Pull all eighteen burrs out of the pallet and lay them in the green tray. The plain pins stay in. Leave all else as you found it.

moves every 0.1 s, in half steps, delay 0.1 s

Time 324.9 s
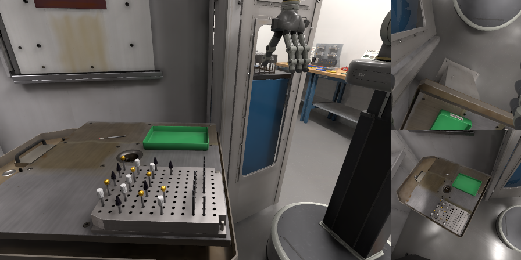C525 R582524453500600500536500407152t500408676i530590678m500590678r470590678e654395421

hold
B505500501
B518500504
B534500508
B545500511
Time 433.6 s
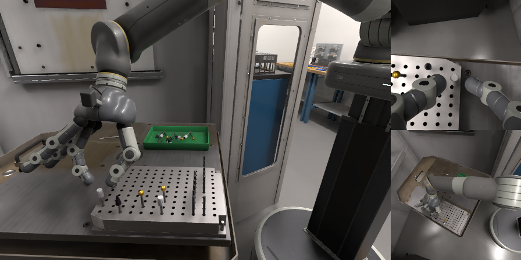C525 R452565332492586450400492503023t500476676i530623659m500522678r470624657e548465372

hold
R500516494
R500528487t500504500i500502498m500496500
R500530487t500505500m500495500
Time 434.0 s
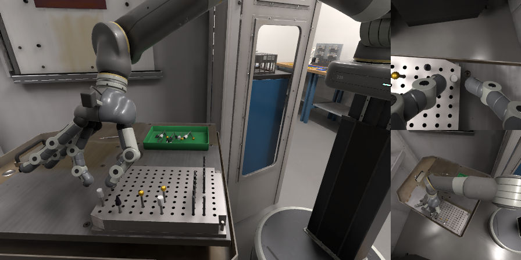C525 R452566332491586450400492503023t500476676i530623659m500522678r470624657e548466371

R501522492t500505500m500495500
R501514496t500505500m500495500
R499508497t500505500m500495500
R498504499t500505500m500495500
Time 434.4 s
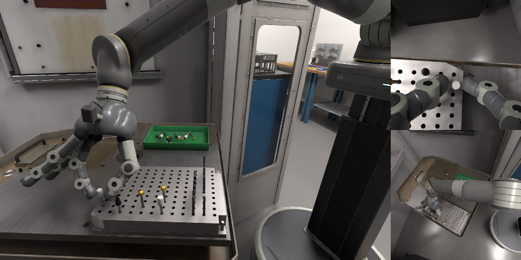C525 R452571330492586450400492503014t500480676i530622660m500518678r470624657e547470371

R500500500t500505500m500495500
R502488501t500502499m500496498
R500470500t500505498i500500499m500490496r500496504
R500438500504500499500t500508496i500496503m500485493r500493506
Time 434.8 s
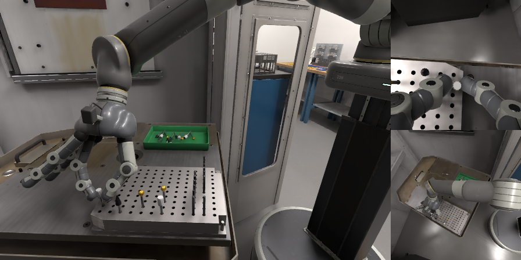C525 R452571330491586450400492503008t500484676i530622660m500515679r470624657e547469371

R502416501511500500500t500509496i500493506r500493506
R503438499509500499500t500510496i500494505m500485494r500492506
R503478499i500495503r500492506
Ri500495503r500492506
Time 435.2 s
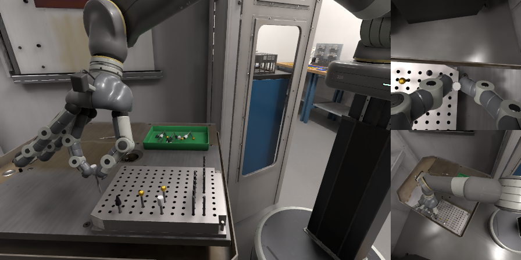C525 R452557330491588454400492503006t500484676i530614666m500514678r470617663e550461369

Ri500497502r500492505
R503498503502500501500r500492505
R510498520508502501500r500492505
R516498544515504501500r500492505
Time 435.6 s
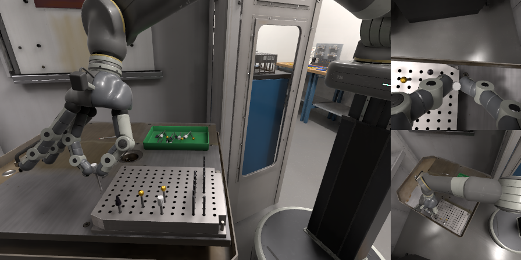C525 R452557330492589455400492503006t500484676i530605672m500513678r470607670e551461369

R527498567523504502500i500503498r500493504e528460474
R534502582531504503500e536458466
R535506585535504504500e537464469
R534512589535504504500e535474468
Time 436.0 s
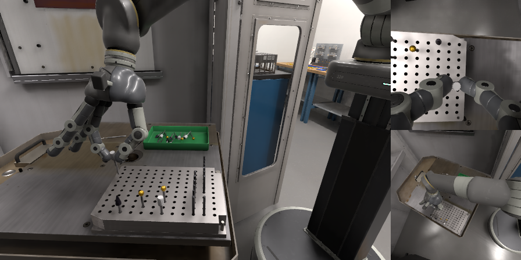C525 R458557344489595470401490505006t500484676i530605672m500513678r470599675e556453364

R533514591535506502500r500498501
R534516589535506502500
R535520587535504502500
R537522588535504502500
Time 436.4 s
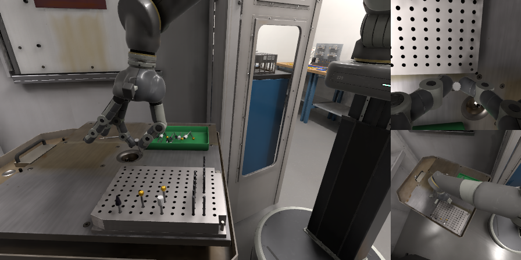C525 R464560362486599491401486506006t500484676i530606672m500513678r470598675e563448358

R536526589537506505500
R534528589537506505500
R533530586535506502500
R532532588535506502500
